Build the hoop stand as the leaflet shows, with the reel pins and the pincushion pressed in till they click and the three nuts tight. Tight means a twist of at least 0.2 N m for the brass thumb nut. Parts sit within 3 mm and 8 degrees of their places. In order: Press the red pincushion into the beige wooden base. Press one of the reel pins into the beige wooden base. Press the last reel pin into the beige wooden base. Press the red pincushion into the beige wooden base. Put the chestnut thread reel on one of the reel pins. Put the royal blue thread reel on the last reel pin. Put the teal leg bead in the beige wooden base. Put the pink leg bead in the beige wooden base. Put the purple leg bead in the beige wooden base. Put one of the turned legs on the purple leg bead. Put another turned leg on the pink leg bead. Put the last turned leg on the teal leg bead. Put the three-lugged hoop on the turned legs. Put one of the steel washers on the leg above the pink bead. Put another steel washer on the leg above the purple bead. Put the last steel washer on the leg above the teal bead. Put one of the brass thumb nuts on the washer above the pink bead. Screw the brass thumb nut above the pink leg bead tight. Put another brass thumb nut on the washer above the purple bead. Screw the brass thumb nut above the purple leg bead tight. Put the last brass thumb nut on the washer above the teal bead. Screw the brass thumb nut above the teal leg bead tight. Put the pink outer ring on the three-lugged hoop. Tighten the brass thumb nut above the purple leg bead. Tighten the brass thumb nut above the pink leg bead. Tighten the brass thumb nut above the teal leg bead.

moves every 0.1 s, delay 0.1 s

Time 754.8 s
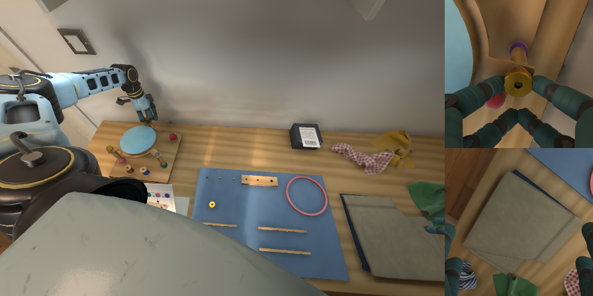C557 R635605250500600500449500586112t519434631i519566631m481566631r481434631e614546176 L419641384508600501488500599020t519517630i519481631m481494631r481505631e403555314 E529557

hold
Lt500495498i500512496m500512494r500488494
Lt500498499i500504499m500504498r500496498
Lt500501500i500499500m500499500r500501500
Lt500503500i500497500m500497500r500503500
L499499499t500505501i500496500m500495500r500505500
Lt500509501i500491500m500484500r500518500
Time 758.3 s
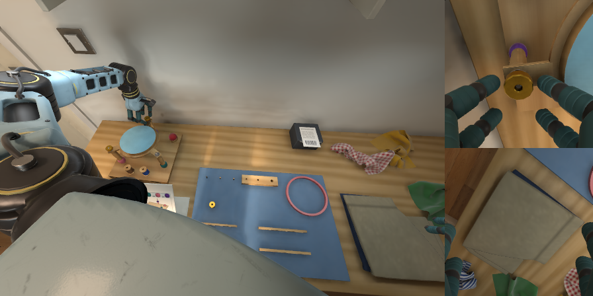C557 R635604250500600500449500586112t519434631i519566631m481566631r481434631e614546175 L409640383492600501478499402033t519524631i519475631m481476631r481525631e403553314 E529557

L500499494500470500500
L500499496500482500500
hold
hold
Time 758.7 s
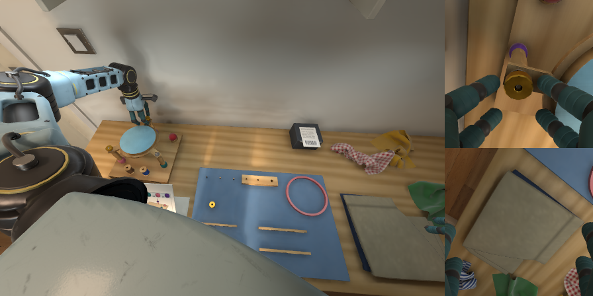C557 R635604250500600500449500586112t519434631i519566631m481566631r481434631e614546175 L410640381492600499512499401033t519524631i519475631m481476631r481525631e402553313 E529557

hold
Lt500495500i500505500m500506500r500496500
hold
Lt500495500i500505500m500506500r500496500
Lt500495500i500505500m500506500r500496500
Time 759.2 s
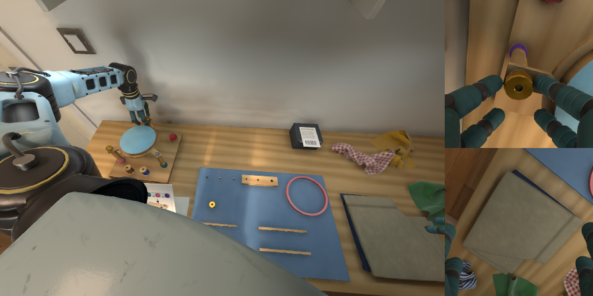C557 R635604250500600500449500586112t519434631i519566631m481566631r481434631e614546175 L410640381492600498513499401026t519521631i519478631m481479631r481522631e402553313 E529557

Lt500498500i500505500m500506500r500496500
Lt500501500i500501500m500506500r500496500
L500499499500501500500m500506500r500496501
L499499500500508500500m500506500r500496501
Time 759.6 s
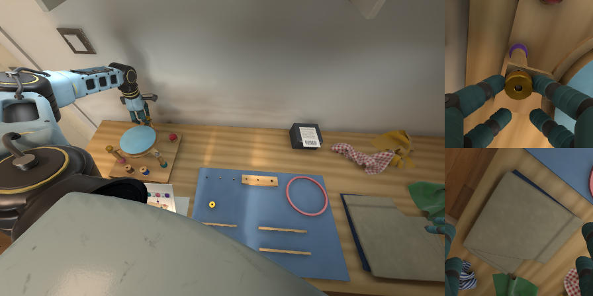C557 R635604250500600500449500586112t519434631i519566631m481566631r481434631e614546175 L410640381492600499512500401022t519519631i519480632m481486631r481518631e402553314 E529557

L499499501500518500500m500506500r500495500
L499500503500530500500m500506500r500494500
L500500505500538500500r500494500e503498503
L502499505500543500500r500494500
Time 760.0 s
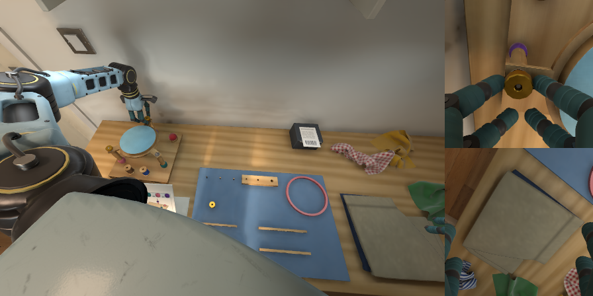C557 R635604250500600500449500586112t519434631i519566631m481566631r481434631e614546175 L409640382492600500493499400024t519520631i519480632m481493631r481513631e402554313 E529557

L503499505500545500500i500501500r500494500
L504499505500545500500t500498499i500504498m500504498r500497498
L504500505500545500500t500494498i500510497m500509496r500492496
L505500505501545500500t500491497i500515495m500515493r500487493
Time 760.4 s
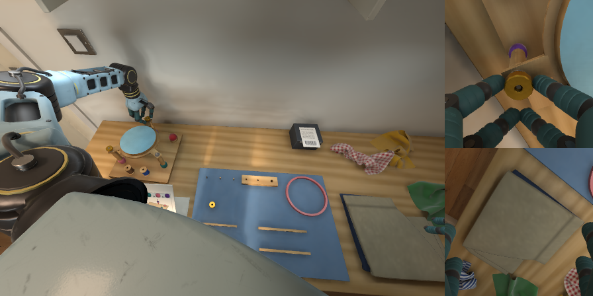C557 R635605250500600500449500586112t519434631i519566631m481566631r481434631e614546175 L410641384493600504442499418023t519520631i519480631m481494632r481508632e403554314 E529557

L505500504501545500500t500490497i500515495m500515492r500486493
L506499503500545500500
L507499502500545500500
L507499501500545500500
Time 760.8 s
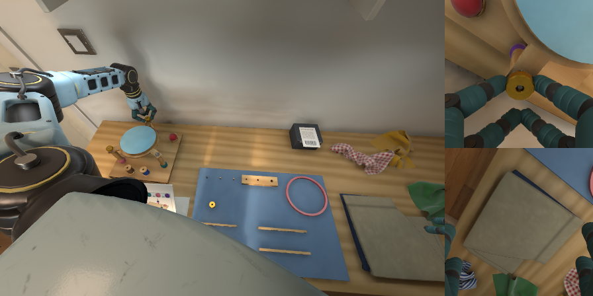C557 R635605250500600500449500586112t519434631i519566631m481566631r481434631e614546176 L412641387496600507407499462020t519519631i519483631m481497631r481508631e403554314 E529557

L507499500500546500500
L507499499500546500500
L507499498500545500500e501498501
L507499497500545500500e500497500
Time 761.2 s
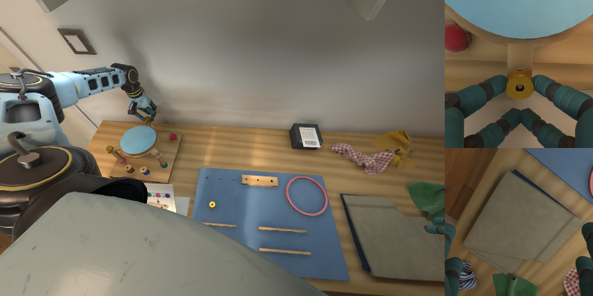C557 R635605250500600500449500586112t519434631i519566631m481566631r481434631e614546176 L415641387501600508402499518020t519519631i519483631m481497631r481508631e403555314 E529557

L506499497500545499500e501498501
L506500496500545499500
L506500495500545500500
L506500494500545500500
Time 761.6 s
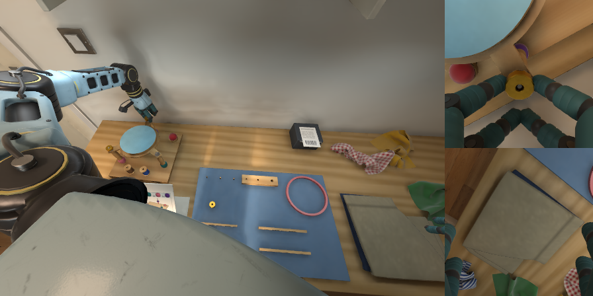C557 R635604250500600500449500586112t519434631i519566631m481566631r481434631e614546176 L417641387505600506427500568020t519518631i519482631m481497631r481508631e403554314 E529557

L505500494500544500500
L504500494500538500500
L503500495500530500500
L503500497500519499500
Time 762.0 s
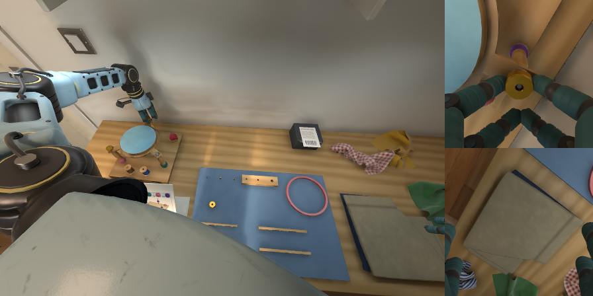C557 R635605250500600500449500586112t519434631i519566631m481566631r481434631e614546176 L419641385507600502472500596020t519518631i519482631m481497631r481508631e403554314 E529557

hold
hold
hold
hold
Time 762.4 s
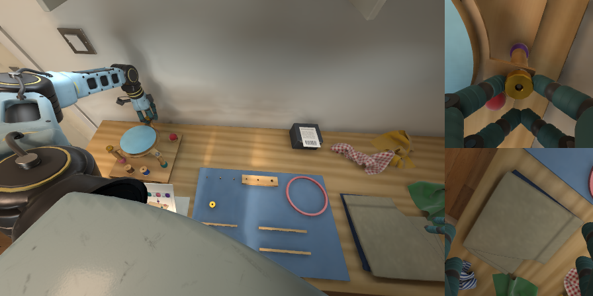C557 R635605250500600500449500586112t519434631i519566631m481566631r481434631e615546176 L419641384508600501488500599020t519518631i519482631m481497631r481508631e403554314 E529557

Lt500496499i500508498m500507497r500493497
Lt500501500i500501500m500499500r500499500
Lt500502500i500498500m500498500r500502500
Lt500504500i500496500m500496500r500504500
Lt500509500i500491500m500486500r500515500
Lt499507500i500491500m500482500
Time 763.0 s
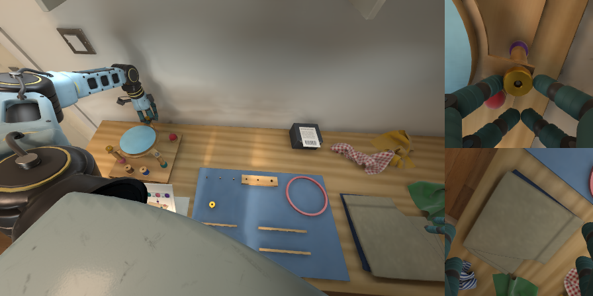C557 R635605250500600500449500586112t519434631i519566631m481566631r481434631e614546176 L420641384508600501488500599026t519521631i519479631m481493631r481511631e403554314 E529557

Lt499502500i500495500r500511500
Lt499498500i500500499
Li500503500m500496500
hold
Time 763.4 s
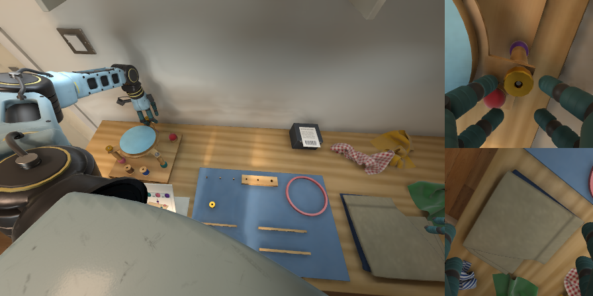C557 R635605250500600500449500586112t519434631i519566631m481566631r481434631e614546175 L420641384508600501488500599035t518525631i519473631m481477631r481524631e403554314 E529557

hold
L499499500500491500500
L497499501500482500500
L496498502500470500500
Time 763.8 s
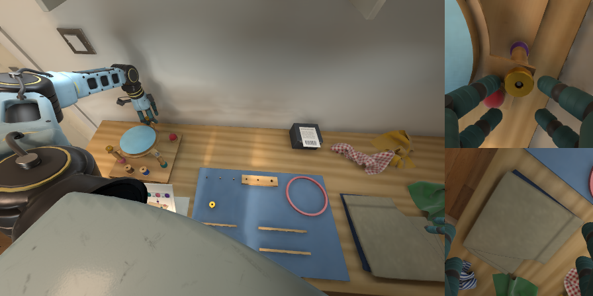C557 R635605250500600500449500586112t519434631i519566631m481566631r481434631e614546175 L420641384508600501482500598033t518524631i519476631m481476631r481524631e403554314 E529557

L495498503500462500500
L495498503500457500500
L495499503500456501500
L495499503500455501500
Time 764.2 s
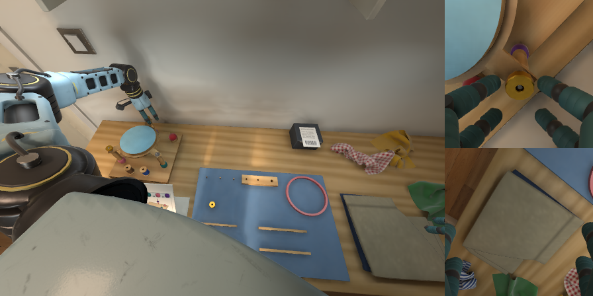C557 R635605250500600500449500586112t519434631i519566631m481566631r481434631e614546175 L417640386506600505440500580032t518524631i519476631m481476631r481524631e402554313 E529557

L495499503500455500500e502497502
L495499503501455500500
L494499502501455500500
L494500500500456500500
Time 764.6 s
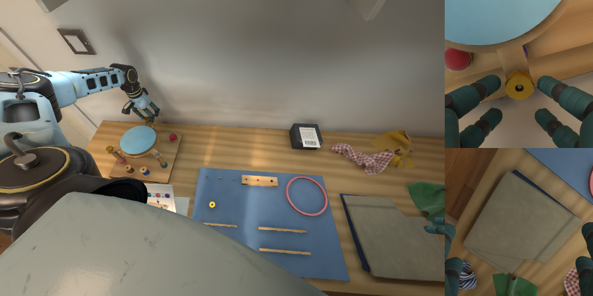C557 R635605250500600500449500586112t519434631i519566631m481566631r481434631e614546175 L415641387502600508406499535032t518524631i519476631m481476631r481524631e403554314 E529557

L494499499500456500500
L494499498500455500500
L493499498500455500500
L493500497500455500500
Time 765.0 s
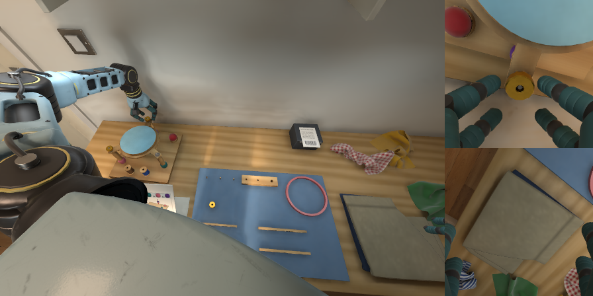C557 R635605250500600500449500586112t519434631i519566631m481566631r481434631e614546175 L413641387498600508402499480032t518524631i519476631m481476631r481524631e403554314 E529557

L493500496500455500500
L494500495500455500500
L495500494500455500500
L496500494500456500500
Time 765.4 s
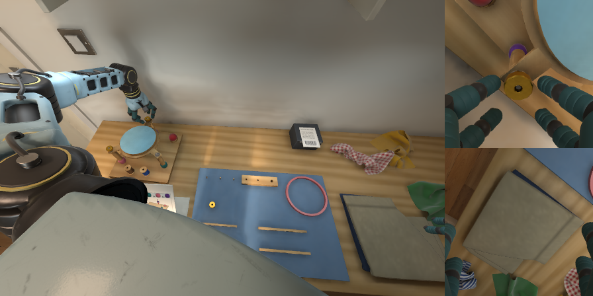C557 R635605250500600500449500586112t519434631i519566631m481566631r481434631e614546175 L410641385494600505428499430032t518524631i519476631m481476631r481524631e403554314 E529557

L496500494500456500500e501497502
L497499494500455500500
L498498494500456500500
L499498493500462500500
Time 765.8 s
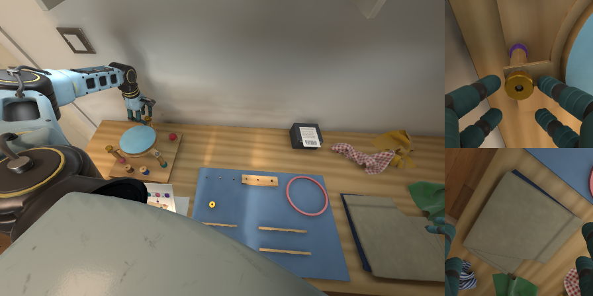C557 R635604250501600500449500586112t519434631i519566631m481566631r481434631e614546175 L409640383492600501476499403032t518524631i519476631m481476631r481524631e403553314 E529557

L499499494500471500500
L500499496500482500500
hold
L500499499
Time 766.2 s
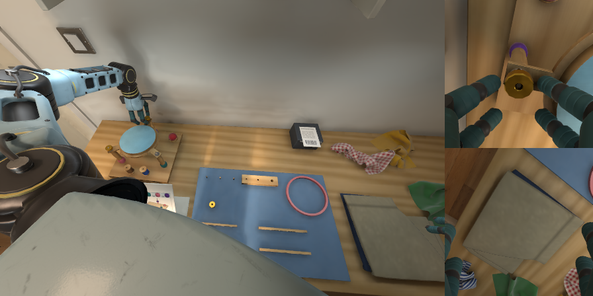C557 R635604250500600500449500586112t519434631i519566631m481566631r481434631e614546175 L409640381492600499510499400032t518524631i519476631m481476631r481524631e403553314 E529557

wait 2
Lt500496500i500505500m500505500r500494500
hold
Lt500496500i500505500m500506500r500494500
Lt500496501i500505500m500505500r500494500
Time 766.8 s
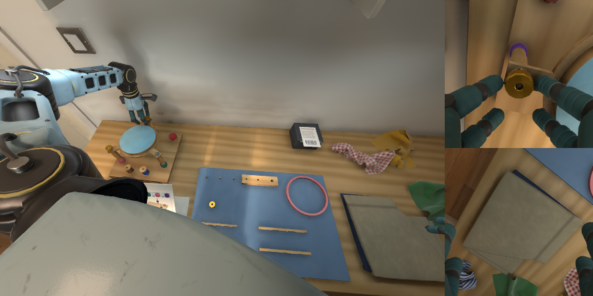C557 R635604250500600500449500586112t519434631i519566631m481566631r481434631e614546175 L409640381492600498510499401026t518521631i519479631m481479631r481520631e403553314 E529557

Lt500496500i500505500m500505500r500494500
Lt500501500i500500499m500505500r500494500
L500500499500505500500m500505500r500494500
L500500501500513500500m500505500r500494500
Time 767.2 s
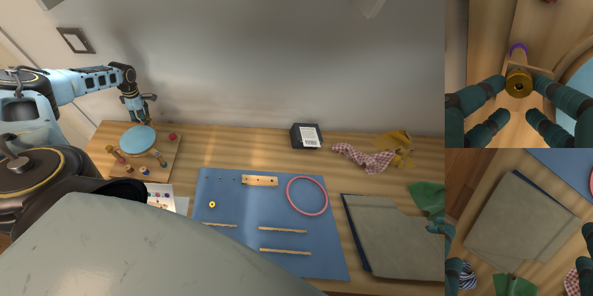C557 R635604250500600500449500586112t519434631i519566631m481566631r481434631e614546175 L409640381492600498510499401023t518520631i519481632m481485631r481514631e403553314 E529557

L500500502500524500500m500505500r500494500
L500500504500534500500i500499500m500505500r500494500
L500499504500541500500m500505500
L501499505501545500500m500506500
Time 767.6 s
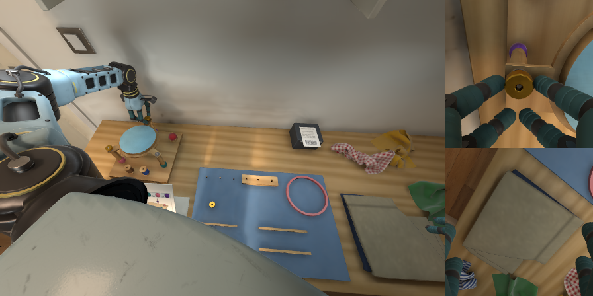C557 R635604250500600500449500586112t519434631i519566631m481566631r481434631e614546175 L409640382492600500485499401025t518521631i519479631m481490631r481507631e403553314 E529557

L503498505501545500500t500496499i500505499m500505498r500495498
L504499504500545500500t500492498i500511497m500510495r500489494
L504499503500545500500t500489497i500516495m500514492r500484492
L505500503500546500500t500491497r500485492
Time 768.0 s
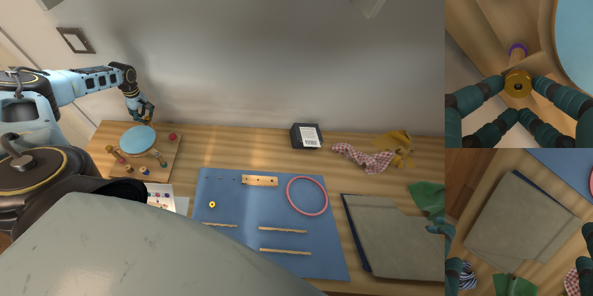C557 R635604250500600500449500586112t519434631i519566631m481566631r481434631e614546175 L410640385494600505434499424022t518518631i519480631m481493631r481505631e403553314 E529557

L506499502500546500500i500516495m500514493r500485492e501498500
L506499501500545500500e502497502
L506499499500545500500
L506500498500545500500
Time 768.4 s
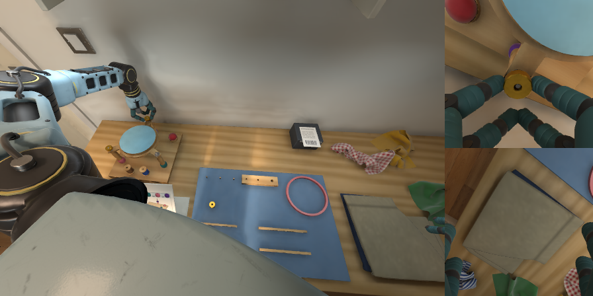C557 R635604250500600500449500586112t519434631i519566631m481566631r481434631e614546175 L412640387497600507404499472021t518518630i519481631m481494631r481505631e403553314 E529557

L506500497500546500500
L506500496500546500500
L505500495500545500500
L505500494500545500500
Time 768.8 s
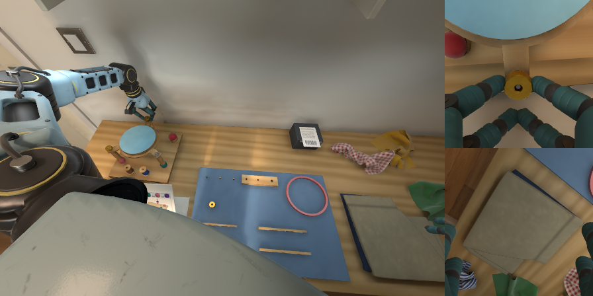C557 R635604250500600500449500586112t519434631i519566631m481566631r481434631e614546175 L415640387502600508404500528020t518518630i519481631m481494631r481505631e402553313 E529557

L505500494500545500500
L504500494500545500500
L503499493500545500500
L502499493500545500500
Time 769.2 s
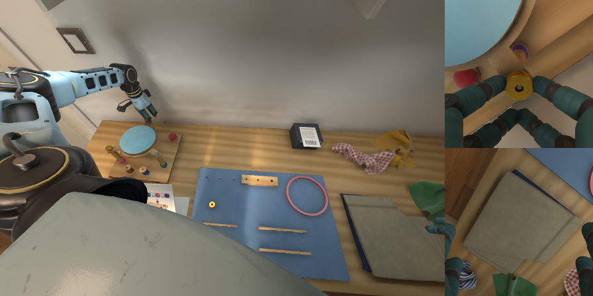C557 R635604250500600500449500586112t519434631i519566631m481566631r481434631e614546175 L417640386506600505434500575020t518518631i519482631m481494631r481505631e402554313 E529557

L501499494500542500500
L500499494500535500500
L500499495500524500500
L499499497500513500500
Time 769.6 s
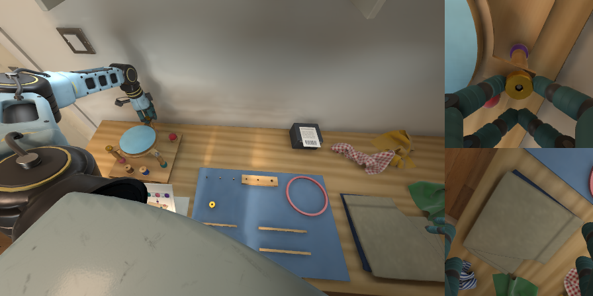C557 R635604250500600500449500586112t519434631i519566631m481566631r481434631e614546175 L418640384508600502481500598020t518518631i519482631m481494631r481505631e402554313 E529557

L499499498
hold
hold
Lt500493498i500511496m500510495r500489495
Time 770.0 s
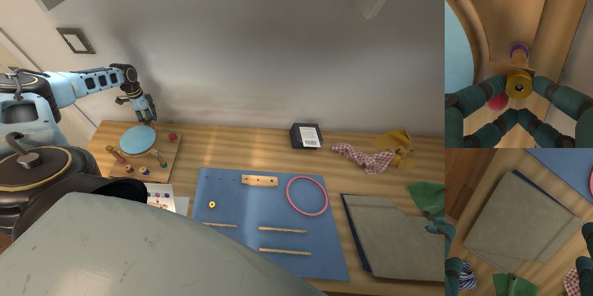C557 R635604250500600500449500586112t519434631i519566631m481566631r481434631e614546175 L419640383508600501492500600021t518519631i519482631m481493631r481505631e402554313 E529557

Lt500498499i500504499m500504498r500496498
Lt500501500i500499500m500499500r500501500
Lt500503500i500497500m500497500r500503500
Lt500505500i500495500m500495500r500505500
Lt500509500i500491500m500484500r500518500
Lt500505500i500495500
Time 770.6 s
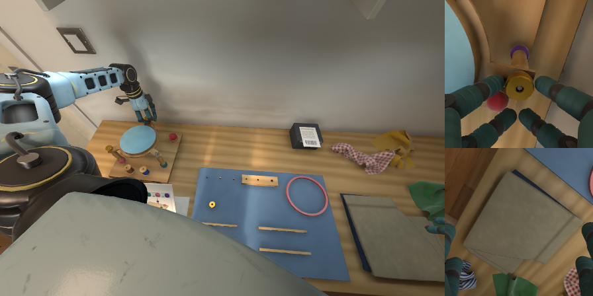C557 R635604250500600500449500586112t519434631i519566631m481566631r481434631e614546175 L419640383508600501492500600029t518523631i519478631m481489631r481509631e402554313 E529557

Lt500499500i500499500
hold
Lt500498500
Li500501500
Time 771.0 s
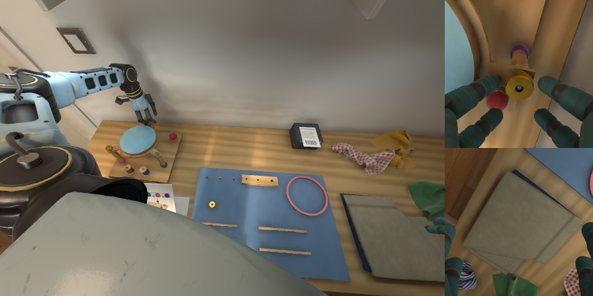C557 R635604250500600500449500586112t519434631i519566631m481566631r481434631e614546175 L419640383508600501492500600033t518524631i519475631m481476631r481524631e402554313 E529557

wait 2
L500499500500491500500
L500500502500482500500e502497502
L499500504500471500500
L499499505500463500500
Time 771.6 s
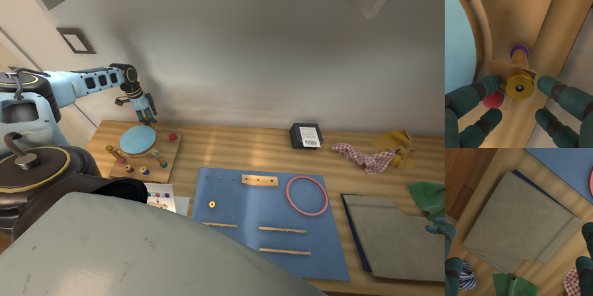C557 R635604250500600500449500586112t519434631i519566631m481566631r481434631e614546175 L419640384508600502478500598033t518524631i519475631m481476631r481524631e402554313 E529557

L497499505500458500500
L496499504501457500500
L495500503501457500500
L495500503500457500500
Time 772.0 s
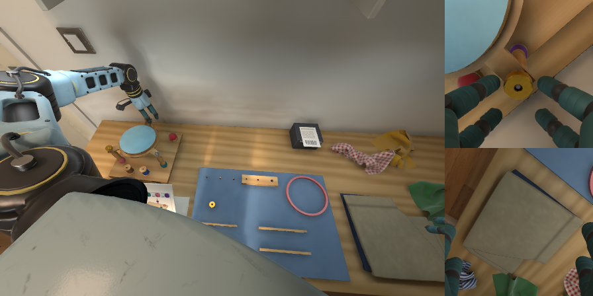C557 R635604250500600500449500586112t519434631i519566631m481566631r481434631e614546175 L417640386506600506433500574033t518524631i519475631m481476631r481524631e403553314 E529557

L495500502500457500500
L495499501500456500500
L494499500500456500500
L493499500500457500500
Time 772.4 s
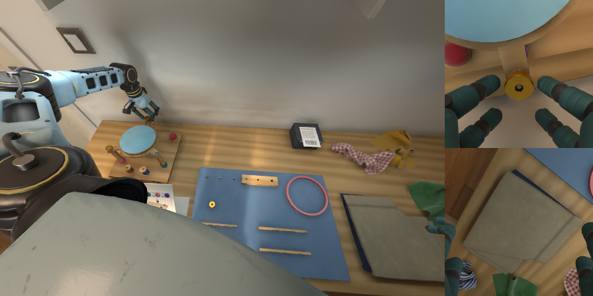C557 R635604250500600500449500586112t519434631i519566631m481566631r481434631e614546175 L415640387502600508404499528033t518524631i519475631m481476631r481524631e403553314 E529557

L493499499500457500500
L494500498500457500500e502497502
L494500497500456500500
L495500496500456500500
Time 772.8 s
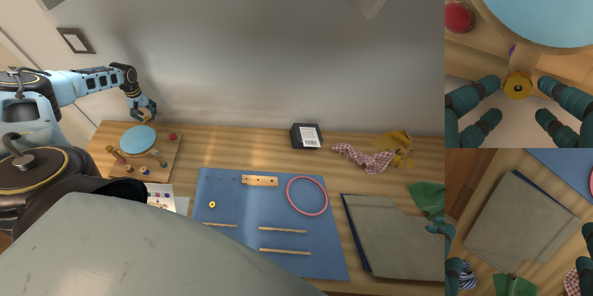C557 R635604250500600500449500586112t519434631i519566631m481566631r481434631e614546175 L412641387498600507403499475033t518524631i519475631m481476631r481524631e403554314 E529557

L495500495500457500500
L495499495500457500500
L495499495500457500500
L496499494500456500500
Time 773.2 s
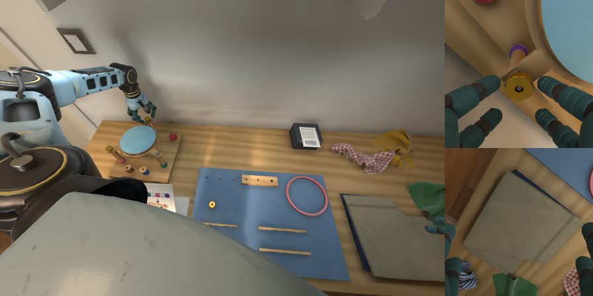C557 R635605250500600500449500586112t519434631i519566631m481566631r481434631e614546175 L410641385494600505431499428033t518524631i519475631m481476631r481524631e403553314 E529557

L497500494500456500500
L498500493500457500500
L499499493500457500500
L499499492500458500500
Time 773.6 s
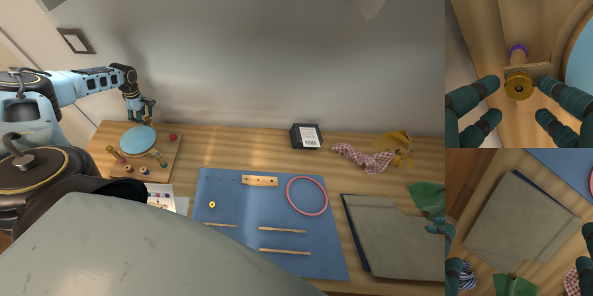C557 R635605250500600500449500586112t519434631i519566631m481566631r481434631e614546175 L410641383492600501478499402033t518524631i519475631m481476631r481524631e403554314 E529557

L499499493500463500500
L500499494500471500500
L500499496500483500500
hold
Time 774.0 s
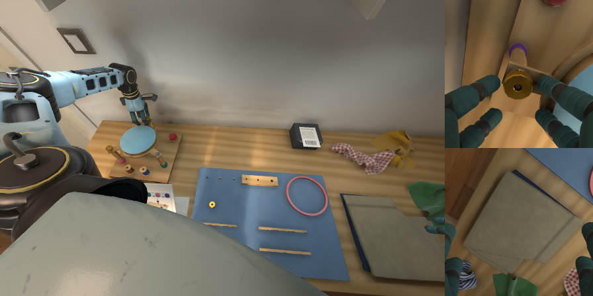C557 R635604250500600500449500586112t519434631i519566631m481566631r481434631e614546175 L410641380492600498521499402033t518524631i519475631m481476631r481524631e402554313 E529557

L500499499500498500500
hold
hold
L500500499
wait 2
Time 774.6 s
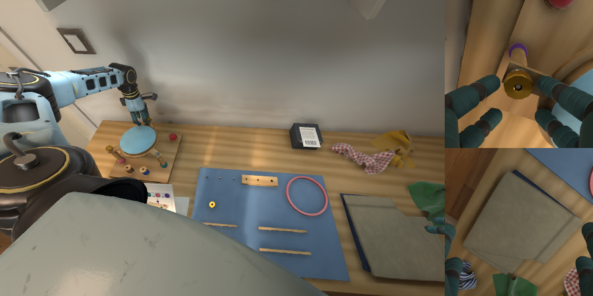C557 R635605250500600500449500586112t519434631i519566631m481566631r481434631e614546175 L410641380493600497525499403033t518524631i519475631m481476631r481524631e402554313 E529557

Lt500496500i500505500m500505500r500495500
hold
Lt500496500i500505500m500505500r500495500
Lt500496500i500505500m500505500r500495500
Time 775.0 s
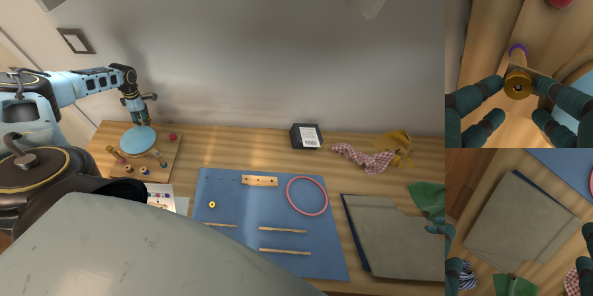C557 R635605250500600500449500586112t519434631i519566631m481566631r481434631e614546175 L410641380493600497525499403026t518521631i519479631m481479631r481520631e402554313 E529557

Lt500496500i500501500m500505500r500495500
Lt500496500m500505500r500495500
L500499499500502500500t500501500m500505500r500495500
L499499501500509500500m500505500r500495500
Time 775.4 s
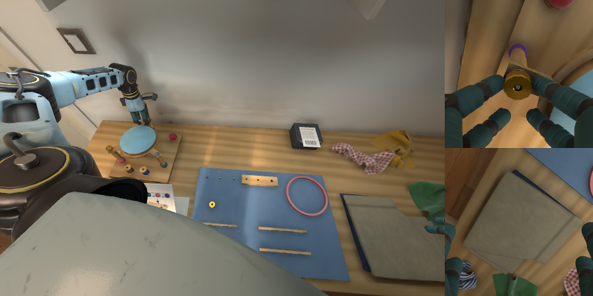C557 R635605250500600500449500586112t519434631i519566631m481566631r481434631e614546175 L410641380493600497525499403022t518518631i519479631m481485631r481515631e402554313 E529557

L499499502500518500500m500505500r500495500e502497502
L500499504500529500500m500505500r500495500
L500499505501538500500m500505500r500495500
L501500505501542500500m500505500r500495500
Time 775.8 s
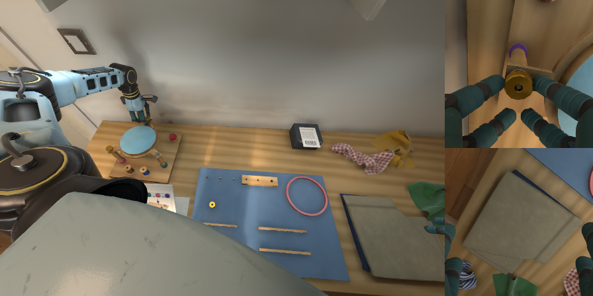C557 R635605250500600500449500586112t519434631i519566631m481566631r481434631e614546175 L410641382492600499499499400024t518520631i519479631m481491631r481509631e403553314 E529557

L501500505500543500500t500499500i500503499m500502499r500498499
L502500505500543500500t500494499i500509498m500507497r500493497
L502499504500544500500t500491497i500514495m500512494r500488494
L503499504500544500500t500490497i500516495m500514493r500486493
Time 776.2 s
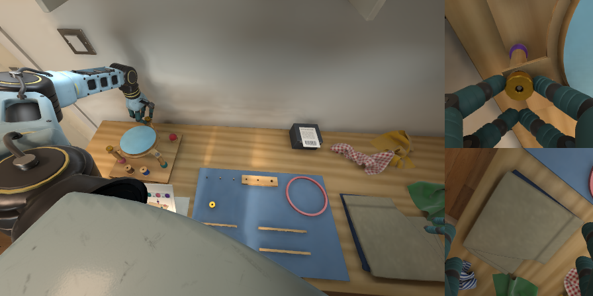C557 R635605250500600500449500586112t519434631i519566631m481566631r481434631e614546175 L410641384493600503448499415021t518519631i519481631m481494631r481506631e403554314 E529557

L504499503500543500500i500516494
L505499502500543500500
L505499501500543500500
L505499501500544500500
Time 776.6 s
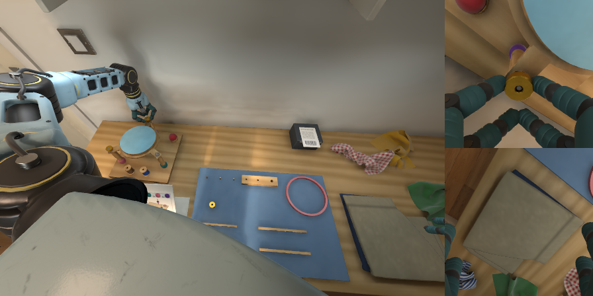C557 R635605250500600500449500586112t519434631i519566631m481566631r481434631e614546175 L411641386496600506411499454020t518518631i519482631m481494630r481505630e403554314 E529557

L505499501500544500500
L506498500501544500500e500497501
L506498499501543500500
L506498498500543500500
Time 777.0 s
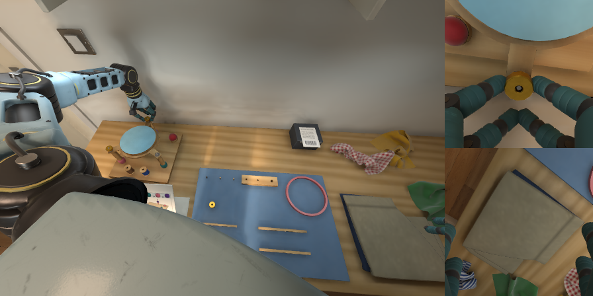C557 R635605250500600500449500586112t519434631i519566631m481566631r481434631e614546175 L414641387500600508400499507020t518518631i519482631m481494630r481505630e403554314 E529557

L506499497500544500500
L505499496500544500500
L505499496500544500500
L504499495500543500500
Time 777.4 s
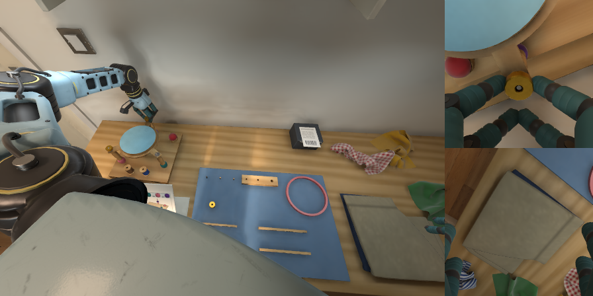C557 R635604250500600500449500586112t519434631i519566631m481566631r481434631e614546175 L416641387504600507419499558020t518518631i519482631m481494630r481505630e403554314 E529557

L504499494500543500500
L503499494500544500500
L502498494500542500500
L502498494500536500500
